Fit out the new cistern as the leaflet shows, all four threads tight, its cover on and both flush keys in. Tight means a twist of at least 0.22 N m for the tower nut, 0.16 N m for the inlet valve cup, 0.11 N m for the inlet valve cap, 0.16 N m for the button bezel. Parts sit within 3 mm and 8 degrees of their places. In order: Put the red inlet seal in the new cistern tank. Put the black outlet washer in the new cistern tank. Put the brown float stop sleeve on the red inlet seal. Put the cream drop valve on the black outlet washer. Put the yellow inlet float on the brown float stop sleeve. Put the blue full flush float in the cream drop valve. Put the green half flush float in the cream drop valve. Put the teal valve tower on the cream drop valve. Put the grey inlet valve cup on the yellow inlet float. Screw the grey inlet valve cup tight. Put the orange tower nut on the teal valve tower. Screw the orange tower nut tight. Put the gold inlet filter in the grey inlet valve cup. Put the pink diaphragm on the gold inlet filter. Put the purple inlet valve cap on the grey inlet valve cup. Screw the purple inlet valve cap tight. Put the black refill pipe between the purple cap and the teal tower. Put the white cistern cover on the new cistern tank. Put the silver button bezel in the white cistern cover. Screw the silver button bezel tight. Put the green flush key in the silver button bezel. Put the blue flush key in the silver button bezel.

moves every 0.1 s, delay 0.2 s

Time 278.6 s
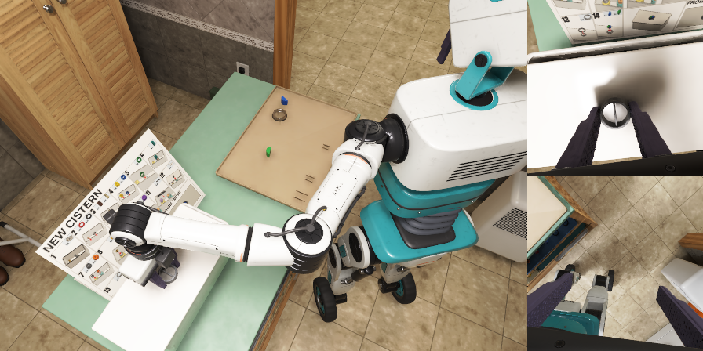C557 R648671469500600500598500522128e719628460 L445705315500600500542500591044e519645310

L498496511
L495498521
L494502523
L496506516501500500500
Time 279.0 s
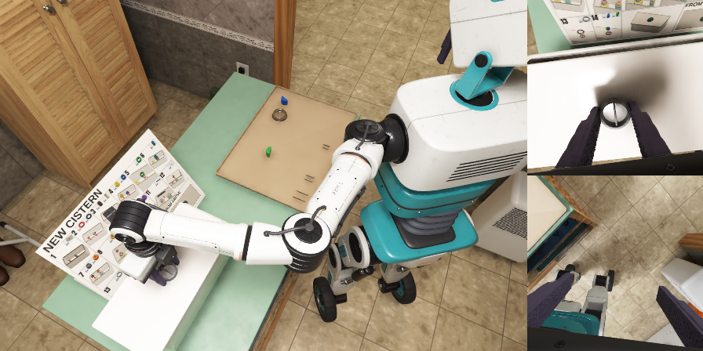C557 R648671469500600500598500522128e719628460 L443706320500600500542500591044e518645311

L499507508
L501505502
L501503500
L501502500e500506499
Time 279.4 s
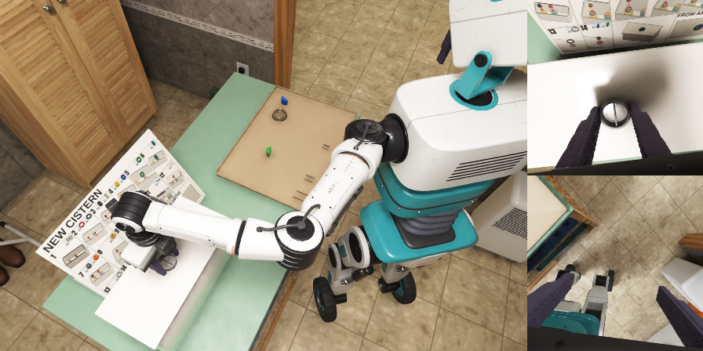C557 R648671469500600500598500522128e719628460 L442710324500600500542500591044e516647312

Le499504500
hold
hold
hold
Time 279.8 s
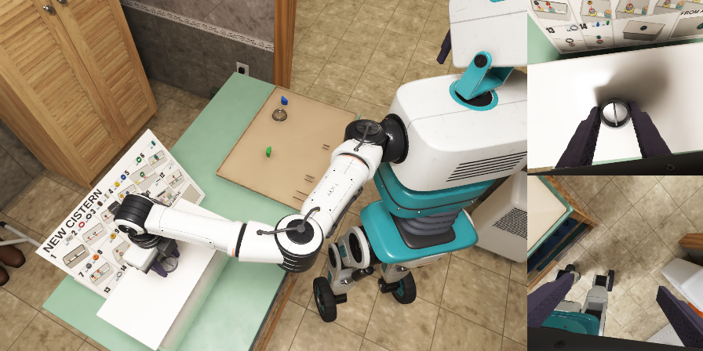C557 R648671469500600500598500522128e719628460 L442712324500600500542500591044e516649312

L501500501500500500531
hold
hold
hold
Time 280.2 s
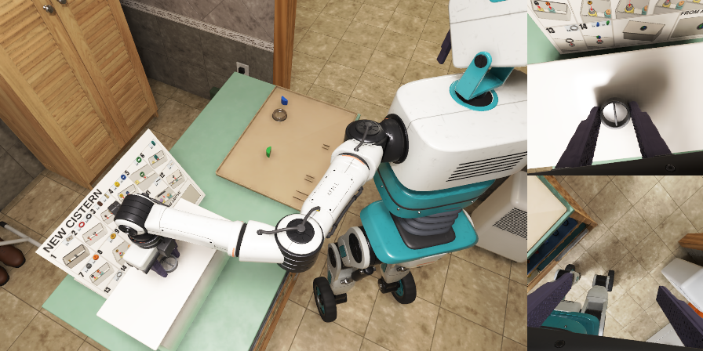C557 R648671469500600500598500522128e719628460 L442712324500600500542500591044e516649312

hold
hold
L500498500
L502487505
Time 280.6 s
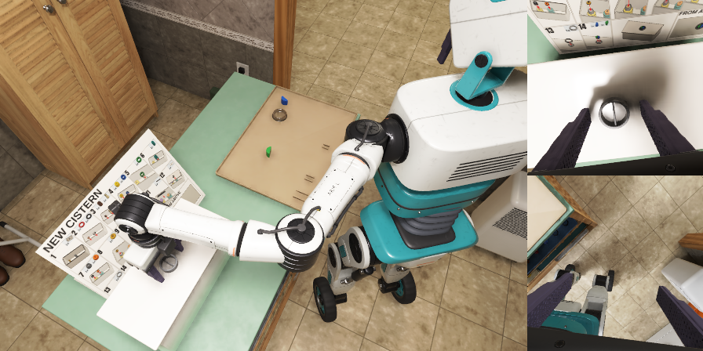C557 R648671469500600500598500522128e719628460 L442712324500600500542500591075e516649312

L505477512500499500500
L512479526500497500500
L518486540500495500500
L521495547500495500500e504496498
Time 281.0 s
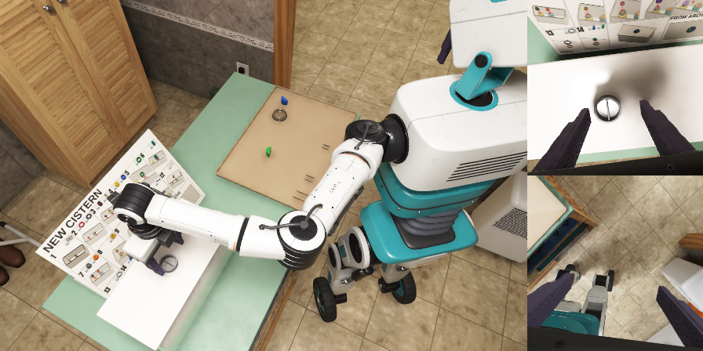C557 R649671469500600500598500522128e719628460 L445705330500600500540500592075e517645312

L522501548500495499500e499501500
L522504549500495499500e495500503
L522506550501495499500e492501505
L522506549501495499500e490499507
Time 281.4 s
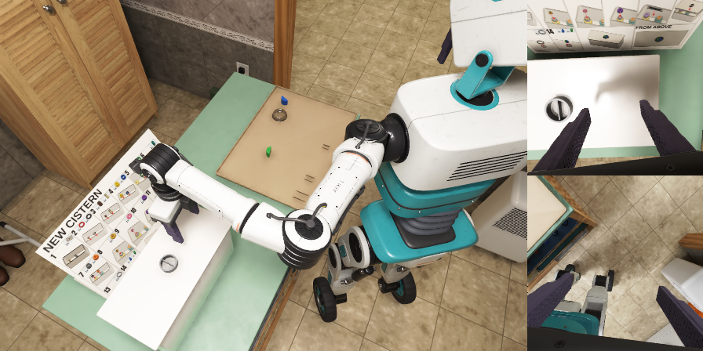C557 R648671469500600500598500522128e719628460 L454704351499600499533501595075e518644312

L521505549501495500500e487500509
L522506548501495500500
L522509548501495499500
L521511548500495499500
